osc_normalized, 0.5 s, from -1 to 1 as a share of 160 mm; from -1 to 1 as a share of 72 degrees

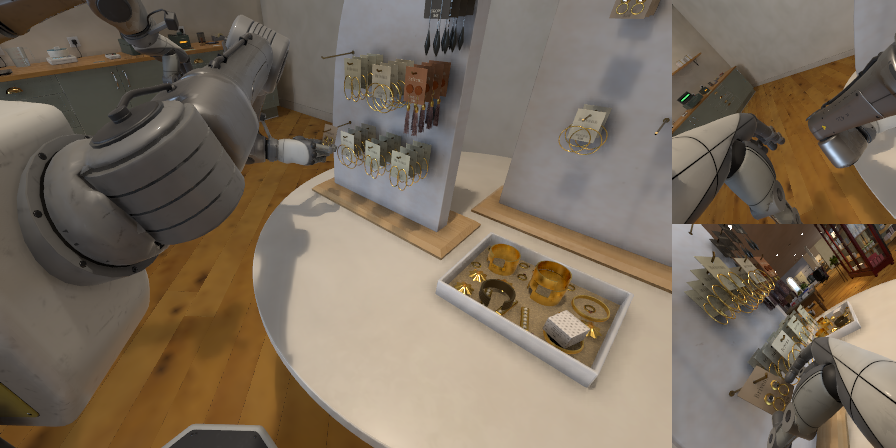R 735 -325 220, 71 -67 -20, -69 -73 0, 26, tips 15 21 122, 17 79 123, 7 47 75, -11 45 67. L 597 -14 392, 0 0 -100, -100 0 0, 104, tips 9 10 133, 25 -112 135, 6 -113 135, -11 -113 131. Camera -167 -401 584, 81 6 -59, 4 -100 -4

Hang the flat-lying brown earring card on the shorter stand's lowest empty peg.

[-0.033, 0.039, -0.001, 0.000, 0.000, 0.000, 0.41, -0.006, -0.007, -0.001, -0.003, 0.006, -0.001, 0.000, -0.003, 0.015, 0.000, -0.006, 0.016, 0.000, 0.000, 0.000, 0.000, 0.000, 0.000, -1.00, 0.000, 0.000, 0.000, 0.000, 0.000, 0.000, 0.000, 0.000, 0.000, 0.000, 0.000, 0.000]
